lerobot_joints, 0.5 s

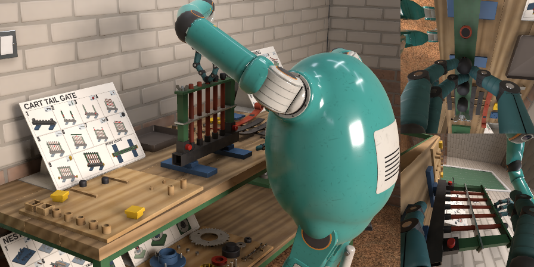R joints 68 79 -124 115 46 71 -10, 287 -174 963, 23 95 21, -24 -16 96, 126, tips 0 -75 146, 12 74 147, -12 74 147. L joints 122 31 -83 71 -59 95 67, 444 -35 1158, -5 -2 -100, 100 3 -5, 5, tips 0 11 144, 12 -20 147, -12 -3 145. Torso joints 487. Base. Camera -721 1568 1523, 58 -77 -28, -80 -60 -1
{"right_j1.pos": 68.4, "right_j2.pos": 79.3, "right_j3.pos": -124.4, "right_j4.pos": 115.2, "right_j5.pos": 45.5, "right_j6.pos": 70.7, "right_j7.pos": -10.1, "right_grip.pos": 100, "right_thumb_x.pos": 0.0, "right_thumb_y.pos": -75.0, "right_thumb_z.pos": 145.6, "right_index_x.pos": 11.5, "right_index_y.pos": 73.7, "right_index_z.pos": 146.7, "right_middle_x.pos": -11.5, "right_middle_y.pos": 73.7, "right_middle_z.pos": 146.7, "left_j1.pos": 122.3, "left_j2.pos": 31.0, "left_j3.pos": -83.1, "left_j4.pos": 70.7, "left_j5.pos": -59.0, "left_j6.pos": 94.6, "left_j7.pos": 67.4, "left_grip.pos": 4, "left_thumb_x.pos": 0.0, "left_thumb_y.pos": 10.8, "left_thumb_z.pos": 144.3, "left_index_x.pos": 11.5, "left_index_y.pos": -19.8, "left_index_z.pos": 146.6, "left_middle_x.pos": -11.5, "left_middle_y.pos": -3.4, "left_middle_z.pos": 145.1, "t1.pos": 486.7, "forward.pos": 0.0, "left.pos": 0.0, "turn_left.pos": 0.0}

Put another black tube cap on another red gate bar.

{"right_j1.pos": 68.4, "right_j2.pos": 79.3, "right_j3.pos": -124.4, "right_j4.pos": 115.2, "right_j5.pos": 45.5, "right_j6.pos": 70.7, "right_j7.pos": -10.1, "right_grip.pos": 100, "right_thumb_x.pos": 0.0, "right_thumb_y.pos": -74.9, "right_thumb_z.pos": 145.6, "right_index_x.pos": 11.5, "right_index_y.pos": 73.6, "right_index_z.pos": 146.8, "right_middle_x.pos": -11.5, "right_middle_y.pos": 73.6, "right_middle_z.pos": 146.8, "left_j1.pos": 121.9, "left_j2.pos": 31.0, "left_j3.pos": -83.2, "left_j4.pos": 71.2, "left_j5.pos": -59.2, "left_j6.pos": 94.1, "left_j7.pos": 67.6, "left_grip.pos": 0, "left_thumb_x.pos": 0.0, "left_thumb_y.pos": -0.2, "left_thumb_z.pos": 139.3, "left_index_x.pos": 11.5, "left_index_y.pos": 0.2, "left_index_z.pos": 138.5, "left_middle_x.pos": -11.5, "left_middle_y.pos": -4.8, "left_middle_z.pos": 145.8, "t1.pos": 486.6, "forward.pos": 0.0, "left.pos": 0.0, "turn_left.pos": 0.0}
